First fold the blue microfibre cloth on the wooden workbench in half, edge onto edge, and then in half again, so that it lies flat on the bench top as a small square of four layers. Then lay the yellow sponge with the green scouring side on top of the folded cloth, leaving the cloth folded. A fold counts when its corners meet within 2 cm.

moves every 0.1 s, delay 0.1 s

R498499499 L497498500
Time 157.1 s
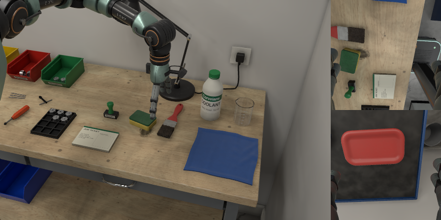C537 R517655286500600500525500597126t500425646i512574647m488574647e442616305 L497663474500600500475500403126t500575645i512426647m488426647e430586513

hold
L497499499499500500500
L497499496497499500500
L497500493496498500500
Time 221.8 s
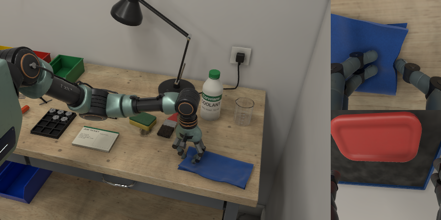C537 R517670286529593477527515595126t500425646i512574647m488574647e438662314 L524716464506600498407507535020t500520645i512483646m488483646e442671478

L501502499t500496500i500505500m500504500
L501502499t500496500i500505500m500504500
L501502499t500496500i500504500m500504500
L501502499t500496500i500504500m500503501
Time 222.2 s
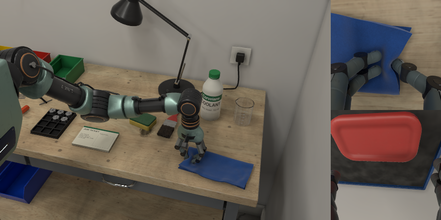C537 R517670286529593477527515595126t500425646i512574647m488574647e438663314 L525716464506600498407506535011t500516645i512488646m488488646e444671476

L501502499t500495500i500504500m500503501
L501502499t500495500i500504501m500503501
Lt500495500i500504501m500504501
L500503500t500494500i500504501m500504501
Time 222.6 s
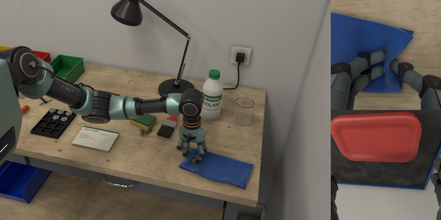C537 R517670286529593477527515595126t500425646i512574647m488574647e438663314 L526715463506600498407506535005t500513646i512491647m488491646e445671475

L499503500t500498499i500505500m500505500
L499503500t500499499i500506500m500506500
Li500502499m500506499
Lt500490496i500505497m500505497
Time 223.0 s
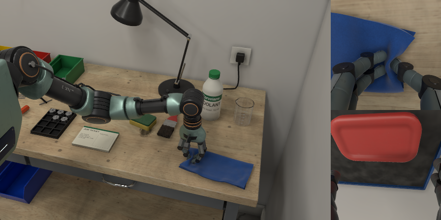C537 R517670286529593477527515595126t500425646i512574647m488574647e438662314 L526715463506600498407507535003t500515647i512494647m488495647e445671475

Lt500478490i500513493m500512493
Lt500469483i500521489m500520489
Lt500468481i500523488m500522488
Lm500522488
L498500500i500523488
L501489499500500500500
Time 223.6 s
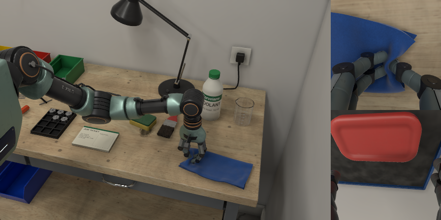C537 R517670286529593477527515595126t500425646i512574647m488574647e438663314 L526715463506600498407506535000t500511646i512494646m488495646e445671475

L504477497500500499500
L509465495500500498500
L512462493
L518463490499500498500
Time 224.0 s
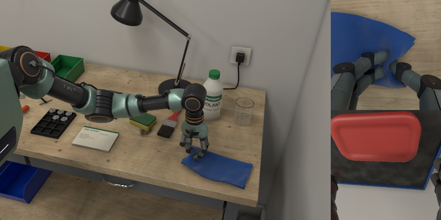C537 R517670286529593477527515595126t500425646i512574647m488574647e438663314 L529706462507600498407508535000t500511646i512495646m488496646e450668474

L524470487499500498500
L530479484500500498500
L534489482500500498500
L535501483500500498500
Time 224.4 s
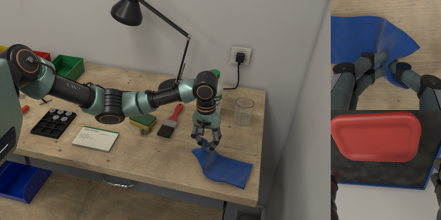C537 R517670286529593477527515595126t500425646i512574647m488574647e438663314 L540695457510599497407510535000t500511646i512495646m488496646e461663463

L533509485500500497500
L528512487
L521512491
L511508495500500498500
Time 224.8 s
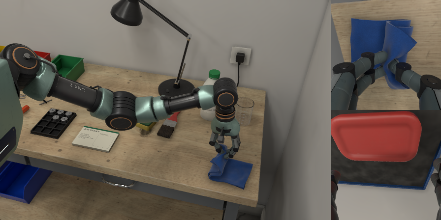C537 R517670286529593477527515595126t500425646i512574647m488574647e437663314 L554699451512599496407512535000t500511646i512495646m488495646e470657453

L503502498
hold
hold
hold
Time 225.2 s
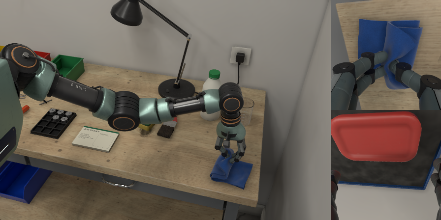C537 R517670286529593477527515595126t500425646i512574647m488574647e437663314 L556701451513599496407513535000t500511645i512495646m488495646e470657453

L499500499
L502505498
L505510497
L508514496
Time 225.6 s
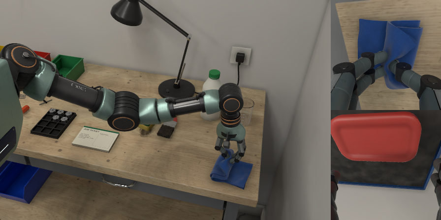C537 R517670286529593477527515595126t500425646i512574647m488574647e437663314 L557703450513599496407513535000t500511645i512495646m488495646e471656452

L508515495
L507513495
L505510497
L502505499
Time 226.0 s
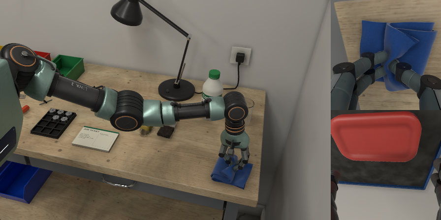C537 R517670286529593477527515595126t500425646i512574647m488574647e437663314 L561709449513599496407513535000t500511645i512495646m488495646e474653449

hold
hold
L493491500
L488485501
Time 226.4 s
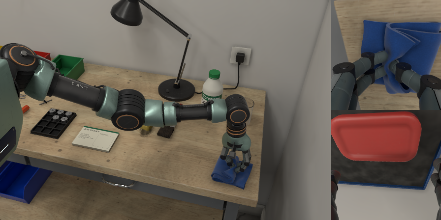C537 R517670286529593477527515595126t500425646i512574647m488574647e437663314 L561710449513599496407513535000t500511645i512495646m488495646e473653449

L488489503
L492497503
L499506499
L505510496
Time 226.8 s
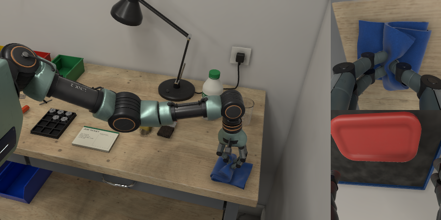C537 R517670286529593477527515595126t500425646i512574647m488574647e437663314 L558707450513599497407514535000t500511645i512495646m488495646e471656451

L504508496
hold
hold
hold
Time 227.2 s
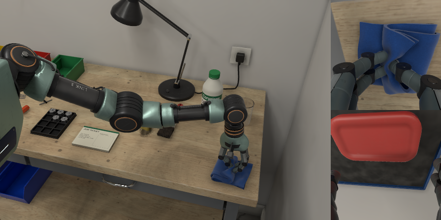C537 R517670286529593477527515595126t500425646i512574647m488574647e437663314 L560710448513599496407513535000t500511645i512495646m488496646e472655449

hold
Lt500471482i500522488m500521488
Lt500480489i500513493m500512493
Lt500499497i500495499m500495499
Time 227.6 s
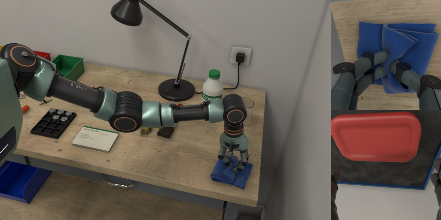C537 R517670286529593477527515595126t500425646i512574647m488574647e437663314 L560710449513599496407513535000t500511645i512495646m488495646e472655449

L499498500t500513500i500483501m500482501
Lt500515500i500481500m500481501
Lt500516501i500483501m500483501
Lt500506500i500493500m500493500
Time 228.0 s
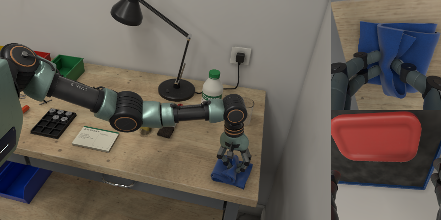C537 R517670286529593477527515595126t500425646i512574647m488574647e437663314 L560710449513599496407514535025t500522645i512479646m488480646e472655449

Lt500501500i500499500
Lt500499500i500501500m500501500
L499498499t500496499i500504499m500504499
L500498499t500492498i500507499m500507499
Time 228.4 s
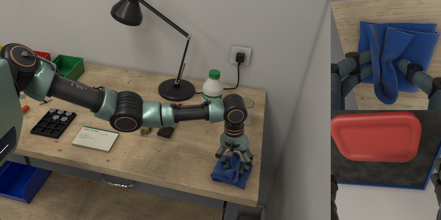C537 R517670286529593477527515595126t500425646i512574647m488574647e437663314 L560710449513599496407513535033t500526645i512475646m488476646e472654449

L501498499t500500501i500500501m500500501
L500498499i500498501m500498501
L500498499500500501500t500504501
L500498498500500500500
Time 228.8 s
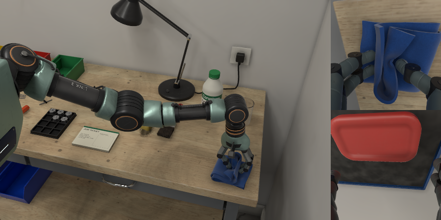C537 R517670286529593477527515595126t500425646i512574647m488574647e437663314 L561710449513599496407513535030t500524646i512477647m488477647e474653448

L506497496501500498500
L512498493502500496500
L518496490503500493500
L519496489503500491500
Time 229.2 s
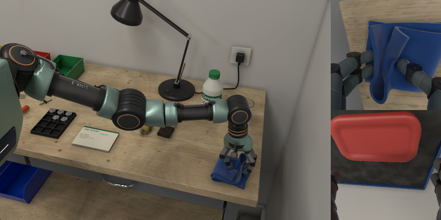C537 R517670286529593477527515595126t500425646i512574647m488574647e437663314 L565709447516599498408516535031t500525645i512476647m488477647e476649445

L519491490503500491500
L518484492502500491500
L513477494501499494500
L507472496501499497500
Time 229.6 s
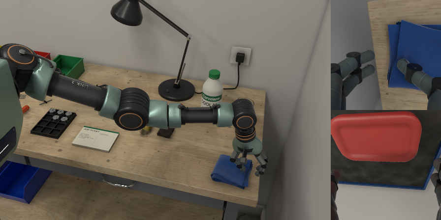C537 R517670286529593477527515595126t500425646i512574647m488574647e437663314 L575704443528596502410526535031t500525645i512476647m488477647e478646442

L504472497
L503475498
L500484498
L498493499
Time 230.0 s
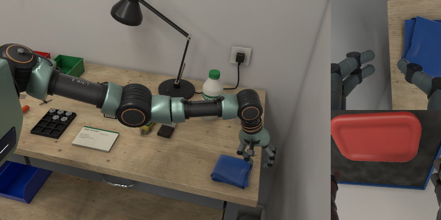C537 R517670286529593477527515595126t500425646i512574647m488574647e437663314 L577695442529596503410526535031t500525645i512476647m488477647e480642441

hold
hold
L490507497498501501500
L482515493497501503500
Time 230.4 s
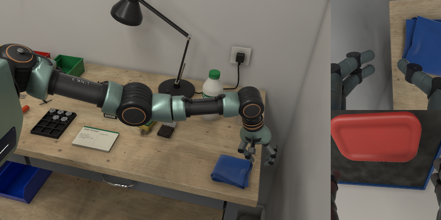C537 R517670286529593477527515595126t500425646i512574647m488574647e437663314 L576695442529596501410526535031t500525645i512476647m488477647e479643442

L477522491496500504500
L478521490495500503500
L480519492496501503500
L485513494497501502500
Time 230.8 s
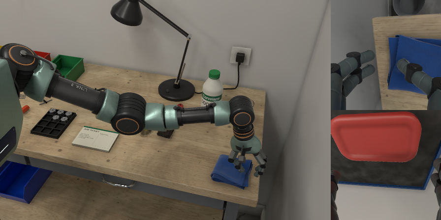C537 R517670286529593477527515595126t500425646i512574647m488574647e437663314 L568705438524597496409524535031t500525645i512476647m488477647e474653443

L491507496
hold
hold
hold
hold
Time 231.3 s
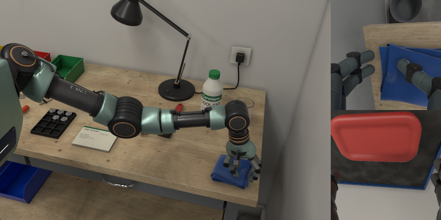C537 R517670286529593477527515595126t500425646i512574647m488574647e437663314 L566707437523597494409524535031t500525645i512476647m488477647e472656444

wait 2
L499497500
hold
L498498500
hold
L498500500
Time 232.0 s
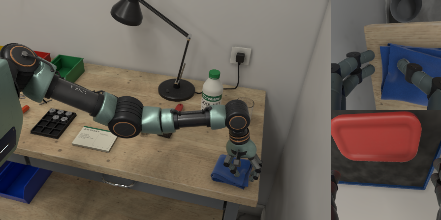C537 R517670286529593477527515595126t500425646i512574647m488574647e437663314 L566706437523597494409523535031t500525645i512476647m488477647e473655444

L499503500
L498506499
L498507499
L498506500
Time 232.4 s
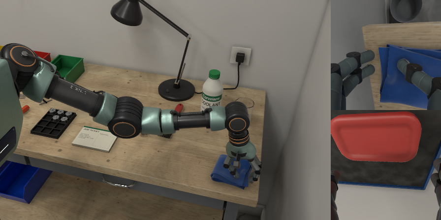C537 R517670286529593477527515595126t500425646i512574647m488574647e437663314 L566709437523597494409523535031t500525645i512476647m488477647e472656443

L499503500500500500500
L499501500
L500500500
L501499500
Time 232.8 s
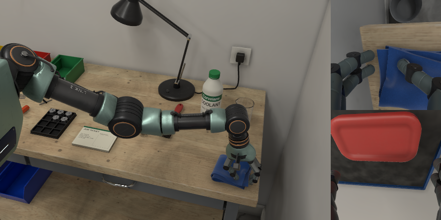C537 R517670286529593477527515595126t500425646i512574647m488574647e437663314 L566710437523597494409523535031t500525645i512476647m488477647e473655443

L502499500
L502499500
L501498501
L500498501
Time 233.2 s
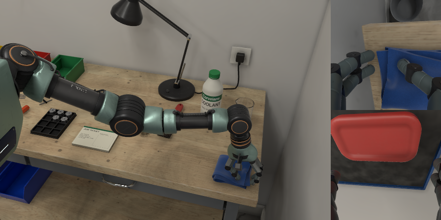C537 R517670286529593477527515595126t500425646i512574647m488574647e437663314 L568711437523597494409523535031t500525645i512476647m488477647e474653443

hold
L499499500
hold
hold
